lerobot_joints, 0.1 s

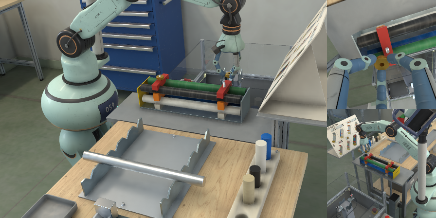R joints -2 44 57 -2 77 -130, 624 15 1068, -6 -4 -100, -68 73 1, 25, tips 0 -19 145, 18 10 146, -18 10 146. Torso joints 312. Base. Camera 1012 -1211 1687, -41 76 -50, 90 42 -11
{"j1.pos": -2.2, "j2.pos": 44.0, "j3.pos": 57.1, "j4.pos": -2.2, "j5.pos": 77.3, "j6.pos": -130.3, "grip.pos": 17, "thumb_x.pos": 0.0, "thumb_y.pos": -19.4, "thumb_z.pos": 145.4, "index_x.pos": 17.9, "index_y.pos": 9.8, "index_z.pos": 145.6, "middle_x.pos": -18.2, "middle_y.pos": 10.4, "middle_z.pos": 145.9, "t1.pos": 312.3, "forward.pos": 0.0, "left.pos": 0.0, "turn_left.pos": 0.0}

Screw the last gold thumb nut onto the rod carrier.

{"j1.pos": -2.0, "j2.pos": 43.4, "j3.pos": 58.8, "j4.pos": -2.3, "j5.pos": 77.6, "j6.pos": -149.1, "grip.pos": 7, "thumb_x.pos": 0.0, "thumb_y.pos": -12.3, "thumb_z.pos": 142.6, "index_x.pos": 9.2, "index_y.pos": 5.2, "index_z.pos": 141.8, "middle_x.pos": -8.2, "middle_y.pos": 5.2, "middle_z.pos": 141.6, "t1.pos": 312.2, "forward.pos": -0.1, "left.pos": 0.0, "turn_left.pos": 0.0}
